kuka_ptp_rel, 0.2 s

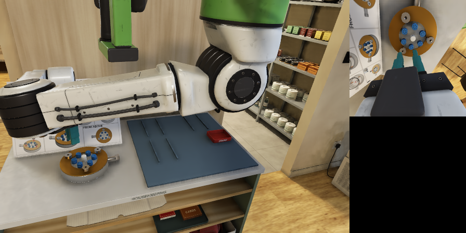R joints -78 80 98 82 -81 -81 68, 761 293 982, 0 -1 -100, -96 -29 0, 27. Torso joints 532. Base. Camera -5 287 1463, 78 -41 -47, -43 -90 7

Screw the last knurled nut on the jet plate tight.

PTP_REL {A1 -2.08, A2 1.02, A3 -0.49, A4 2.90, A5 -0.53, A6 -0.97, A7 -0.62}
GRIP(67.4)
